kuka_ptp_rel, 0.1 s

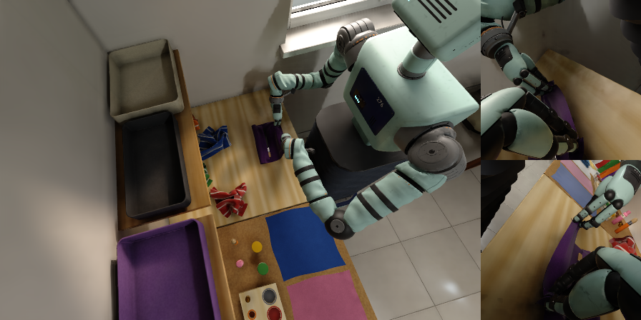R joints -4 18 1 127 92 -117 -13, 303 -204 47, 0 0 -100, 32 95 0, 0, tips 12 35 105, 16 46 105, 3 39 105. L joints 55 29 -70 110 80 -66 7, 315 -60 72, 0 -1 -100, 9 100 -1, 0, tips 12 -33 105, 18 -41 105, 3 -39 105. Torso joints 273. Base. Camera 568 332 955, -4 -40 -92, -96 25 -7

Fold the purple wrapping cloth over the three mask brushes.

R: PTP_REL {A1 0.96, A2 1.31, A3 0.12, A4 0.25, A5 1.43, A6 -0.29, A7 1.55}
R: GRIP(0.5)
